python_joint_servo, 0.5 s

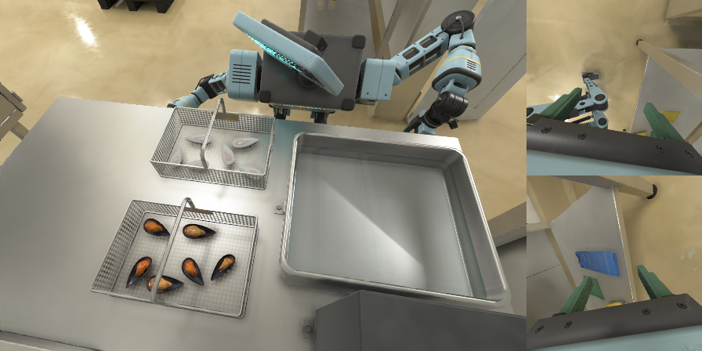R joints 0 37 47 99 77 -52 53, 360 -638 448, 64 0 -77, -77 -1 -64, 80. L joints 92 135 -50 142 -53 73 -92, 265 419 720, -4 -21 -98, 98 -19 0, 110. Torso joints 115. Camera 987 -37 1514, -52 -9 -85, -15 99 -1
right.servo_j([0.008, 0.653, 0.813, 1.727, 1.335, -0.909, 0.917])
right.gripper.move(0.080)
left.servo_j([1.612, 2.363, -0.870, 2.470, -0.921, 1.267, -1.606])
left.gripper.move(0.110)
torso.move(0.115)

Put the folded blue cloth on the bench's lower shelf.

finish()
